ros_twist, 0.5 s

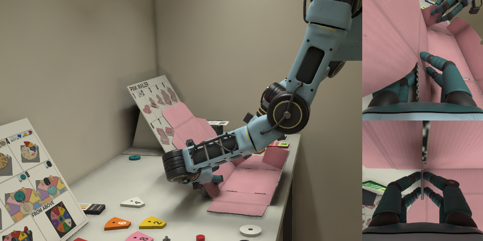R 405 -118 860, 53 6 -85, -12 99 0, 0, tips 19 -8 131, 19 8 131, -19 9 131, -19 -7 131. L 429 107 839, -2 -91 -42, -95 -11 28, 0, tips 19 1 128, 19 -12 131, -19 1 129, -19 14 131. Base. Camera -57 1260 1263, 44 -88 -20, -90 -44 -4

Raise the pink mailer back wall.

right_twist: {linear: {x: 0.000, y: 0.000, z: 0.000}, angular: {x: 0.00, y: 0.00, z: 0.00}}
right_gripper: {position: 0.016}
right_thumb: {thumb_x: 0.000, thumb_y: -0.017, thumb_z: 0.001}
right_index: {index_x: 0.000, index_y: 0.018, index_z: 0.001}
right_middle: {middle_x: 0.000, middle_y: 0.017, middle_z: 0.001}
right_ring: {ring_x: 0.000, ring_y: -0.020, ring_z: 0.001}
left_twist: {linear: {x: 0.000, y: 0.000, z: 0.000}, angular: {x: 0.00, y: 0.00, z: 0.00}}
left_gripper: {position: 0.000}
left_thumb: {thumb_x: 0.000, thumb_y: 0.000, thumb_z: 0.000}
left_index: {index_x: 0.000, index_y: 0.000, index_z: 0.000}
left_middle: {middle_x: 0.000, middle_y: 0.000, middle_z: 0.000}
left_ring: {ring_x: 0.000, ring_y: 0.000, ring_z: 0.000}
cmd_vel: {linear: {x: 0.000, y: 0.000}, angular: {z: 0.000}}
